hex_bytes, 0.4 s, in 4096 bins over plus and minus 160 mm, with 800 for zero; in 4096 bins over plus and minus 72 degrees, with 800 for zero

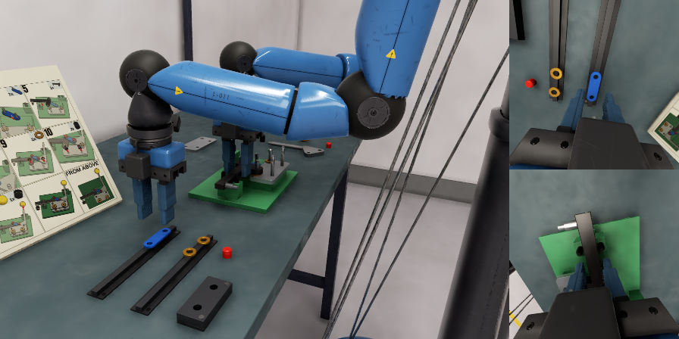R -28 317 794, 0 100 0, -92 0 40, 30. L -155 318 589, 0 100 0, -93 0 38, 33. Base. Camera 379, 1 37 93, 100 -3 0

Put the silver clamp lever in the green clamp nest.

8097F96CB800800800AF6800800800800800800A59800800800
